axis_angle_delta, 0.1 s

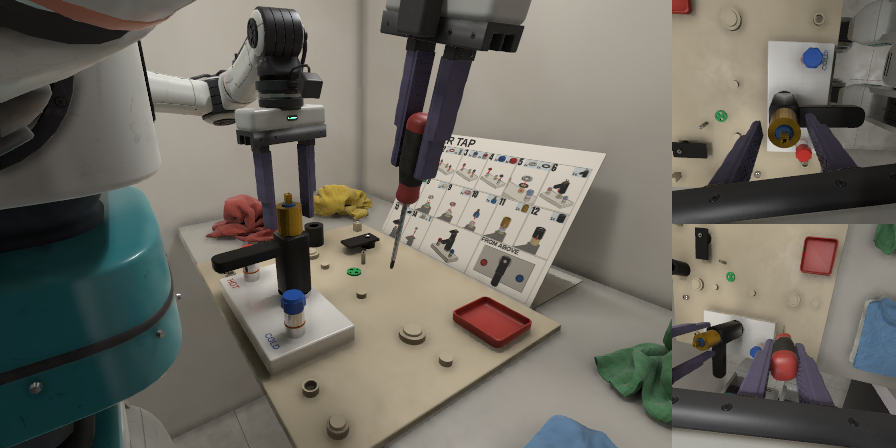R 395 -111 303, 0 21 -98, 0 -98 -21, 29. L 333 99 190, 0 0 -100, -98 -19 0, 62. Base. Camera 117 -397 382, 49 79 -36, 85 -53 -2

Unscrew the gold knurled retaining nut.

right position: 0.0 0.0 0.0; gripper: 0.0
left rotation: 0.00 0.00 -1.00 15.0
base: 0.0 0.0 0.0
